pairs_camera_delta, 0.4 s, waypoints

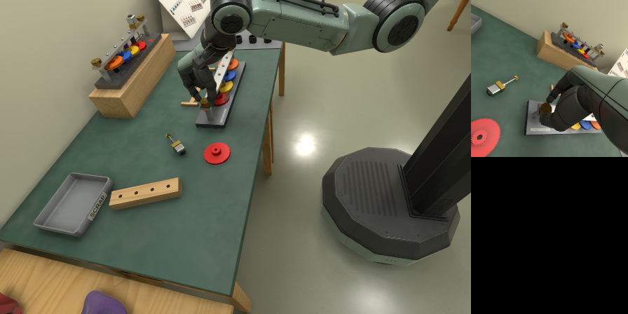R -86 -160 643, 14 62 77, -79 -40 46, 15, tips 19 33 149, 21 80 151, 8 52 90, -13 48 80. Base. Camera 1310, -15 -61 -78

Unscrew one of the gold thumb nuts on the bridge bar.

position x=-1 y=+0 z=+0 rotation rx=+5.8 ry=+22.2 rz=+28.0 grip=+1 thumb thumb_x=+0 thumb_y=+1 thumb_z=+0 index index_x=+0 index_y=-1 index_z=+0 middle middle_x=+0 middle_y=+0 middle_z=+0 ring ring_x=+0 ring_y=+0 ring_z=+0 | base forward=+0 left=+0 turn_left=-0.1
